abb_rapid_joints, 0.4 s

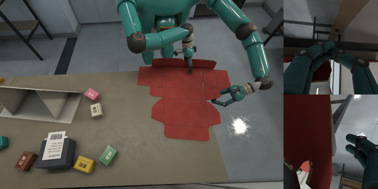R joints 107 25 -84 117 -125 83 129, 388 101 803, 37 19 -91, -92 22 -33, 62, tips 0 -41 145, 12 37 147, -12 38 147. L joints 83 48 -59 42 -43 75 -7, 634 166 784, -2 -83 -55, 100 -2 0, 0, tips 0 3 143, 12 -1 145, -12 0 145. Torso joints 399. Base. Camera 938 -271 1491, -51 5 -86, 16 99 -4
T_ROB_R: MoveAbsJ [106.6,25.0,-84.3,116.7,-125.3,83.0,129.0], vmax, fine, tool0;
T_ROB_R: g_MoveTo 61.7;
T_ROB_R: Set_thumb [0.0,-41.2,145.2];
T_ROB_R: Set_index [11.5,37.4,147.0];
T_ROB_R: Set_middle [-11.5,37.7,146.6];
T_ROB_L: MoveAbsJ [82.5,48.3,-59.2,42.3,-43.2,74.8,-7.0], vmax, fine, tool0;
T_ROB_L: g_MoveTo 0.0;
T_ROB_L: Set_thumb [0.0,3.5,143.1];
T_ROB_L: Set_index [11.5,-0.6,144.6];
T_ROB_L: Set_middle [-11.5,-0.2,144.9];
Set_torso [398.6];
Set_base [0.0,0.0,0.0];

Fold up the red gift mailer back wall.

T_ROB_R: MoveAbsJ [105.9,25.2,-84.4,115.6,-124.7,81.7,127.8], vmax, fine, tool0;
T_ROB_R: g_MoveTo 46.2;
T_ROB_R: Set_thumb [0.0,-35.9,146.4];
T_ROB_R: Set_index [11.5,37.2,147.1];
T_ROB_R: Set_middle [-11.5,38.8,146.5];
T_ROB_L: MoveAbsJ [79.5,47.5,-56.8,46.7,-40.6,71.5,-7.1], vmax, fine, tool0;
T_ROB_L: Set_thumb [0.0,-12.1,133.7];
T_ROB_L: Set_index [11.5,11.0,138.5];
T_ROB_L: Set_middle [-11.5,11.2,138.7];
Set_base [0.0,-0.1,0.0];
